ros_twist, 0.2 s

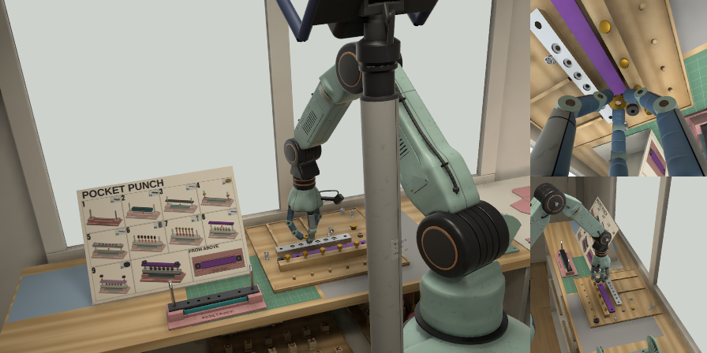R 494 40 84, 0 -1 -100, -33 94 -1, 16, tips 0 -16 147, 14 8 147, -15 8 146. Base. Camera -601 646 787, 84 -38 -38, -44 -90 -7

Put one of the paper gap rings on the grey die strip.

twist: {linear: {x: -0.023, y: 0.233, z: 0.038}, angular: {x: 0.01, y: -0.02, z: -0.05}}
gripper: {position: 0.001}
thumb: {thumb_x: 0.000, thumb_y: 0.000, thumb_z: 0.000}
index: {index_x: 0.005, index_y: 0.004, index_z: 0.002}
middle: {middle_x: -0.005, middle_y: 0.002, middle_z: 0.002}
cmd_vel: {linear: {x: 0.000, y: 0.000}, angular: {z: 0.00}}
